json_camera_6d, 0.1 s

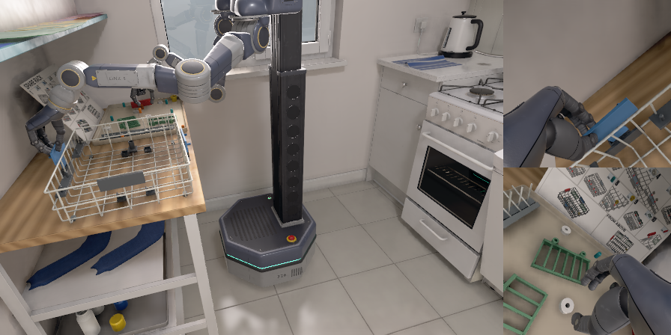R -500 -308 1447, 6 87 50, -97 17 -18, 43, tips 15 18 124, 23 75 126, 6 76 125, -10 40 66, -21 39 59. L -573 -58 892, -2 87 50, 99 -6 15, 1, tips 15 -36 124, 22 -53 126, 5 -52 124, -12 -50 122, -28 -49 110. Base. Camera 1328, -6 -86 -50
{"right": {"position": [-0.500, -0.308, 1.447], "rotation": [0.245, 0.470, -0.848, -0.968, 0.173, -0.184], "gripper": 0.043, "thumb": [0.015, 0.018, 0.124], "index": [0.023, 0.075, 0.126], "middle": [0.006, 0.076, 0.125], "ring": [-0.010, 0.040, 0.066], "little": [-0.021, 0.039, 0.059]}, "left": {"position": [-0.573, -0.058, 0.892], "rotation": [-0.166, -0.492, 0.855, 0.986, -0.064, 0.155], "gripper": 0.001, "thumb": [0.015, -0.036, 0.124], "index": [0.022, -0.053, 0.126], "middle": [0.005, -0.052, 0.124], "ring": [-0.012, -0.050, 0.122], "little": [-0.028, -0.049, 0.110]}, "base": [0.000, 0.000, 0.000]}

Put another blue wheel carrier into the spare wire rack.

{"right": {"position": [-0.500, -0.308, 1.447], "rotation": [0.247, 0.471, -0.847, -0.967, 0.174, -0.186], "gripper": 0.042, "thumb": [0.015, 0.018, 0.124], "index": [0.023, 0.076, 0.126], "middle": [0.006, 0.076, 0.125], "ring": [-0.010, 0.040, 0.066], "little": [-0.021, 0.039, 0.059]}, "left": {"position": [-0.574, -0.054, 0.895], "rotation": [-0.165, -0.490, 0.856, 0.986, -0.064, 0.154], "gripper": 0.000, "thumb": [0.014, -0.050, 0.119], "index": [0.020, -0.045, 0.123], "middle": [0.004, -0.051, 0.124], "ring": [-0.012, -0.046, 0.120], "little": [-0.028, -0.049, 0.110]}, "base": [0.000, 0.000, 0.000]}
